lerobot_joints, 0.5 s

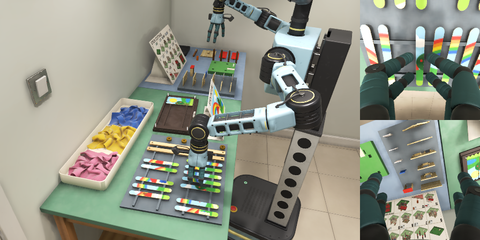R joints 90 48 -65 91 -90 115 133, 495 -252 321, 0 0 -100, 0 100 0, 112, tips 19 -66 131, 19 66 131, -19 66 131, -19 -66 131. L joints 87 125 -108 111 -96 71 -85, 205 568 74, 0 -1 -100, 33 -95 0, 18, tips 18 17 131, 19 -17 131, -19 -17 131, -19 18 131. Torso joints 713. Base. Camera -69 1231 798, 39 -74 -56, -88 -48 2
{"right_j1.pos": 90.1, "right_j2.pos": 47.6, "right_j3.pos": -65.2, "right_j4.pos": 90.8, "right_j5.pos": -89.5, "right_j6.pos": 114.9, "right_j7.pos": 133.3, "right_grip.pos": 100, "right_thumb_x.pos": 18.6, "right_thumb_y.pos": -65.8, "right_thumb_z.pos": 131.2, "right_index_x.pos": 18.6, "right_index_y.pos": 65.7, "right_index_z.pos": 131.2, "right_middle_x.pos": -18.6, "right_middle_y.pos": 65.7, "right_middle_z.pos": 131.2, "right_ring_x.pos": -18.6, "right_ring_y.pos": -65.7, "right_ring_z.pos": 131.2, "left_j1.pos": 87.2, "left_j2.pos": 125.5, "left_j3.pos": -108.0, "left_j4.pos": 111.3, "left_j5.pos": -95.8, "left_j6.pos": 70.6, "left_j7.pos": -84.5, "left_grip.pos": 16, "left_thumb_x.pos": 18.4, "left_thumb_y.pos": 17.4, "left_thumb_z.pos": 130.9, "left_index_x.pos": 18.6, "left_index_y.pos": -17.2, "left_index_z.pos": 130.7, "left_middle_x.pos": -18.6, "left_middle_y.pos": -17.2, "left_middle_z.pos": 131.1, "left_ring_x.pos": -18.6, "left_ring_y.pos": 17.6, "left_ring_z.pos": 131.1, "t1.pos": 713.2, "forward.pos": 0.0, "left.pos": 0.0, "turn_left.pos": 0.0}

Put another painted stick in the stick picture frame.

{"right_j1.pos": 90.2, "right_j2.pos": 47.6, "right_j3.pos": -65.1, "right_j4.pos": 90.7, "right_j5.pos": -89.5, "right_j6.pos": 115.0, "right_j7.pos": 133.3, "right_grip.pos": 100, "right_thumb_x.pos": 18.6, "right_thumb_y.pos": -65.8, "right_thumb_z.pos": 131.2, "right_index_x.pos": 18.6, "right_index_y.pos": 65.7, "right_index_z.pos": 131.2, "right_middle_x.pos": -18.6, "right_middle_y.pos": 65.7, "right_middle_z.pos": 131.2, "right_ring_x.pos": -18.6, "right_ring_y.pos": -65.7, "right_ring_z.pos": 131.2, "left_j1.pos": 88.4, "left_j2.pos": 123.7, "left_j3.pos": -116.8, "left_j4.pos": 109.1, "left_j5.pos": -98.9, "left_j6.pos": 63.0, "left_j7.pos": -84.2, "left_grip.pos": 17, "left_thumb_x.pos": 18.4, "left_thumb_y.pos": 17.2, "left_thumb_z.pos": 130.8, "left_index_x.pos": 18.6, "left_index_y.pos": -17.3, "left_index_z.pos": 130.7, "left_middle_x.pos": -18.6, "left_middle_y.pos": -17.1, "left_middle_z.pos": 131.0, "left_ring_x.pos": -18.6, "left_ring_y.pos": 17.9, "left_ring_z.pos": 131.1, "t1.pos": 712.5, "forward.pos": 0.1, "left.pos": 0.0, "turn_left.pos": 0.0}
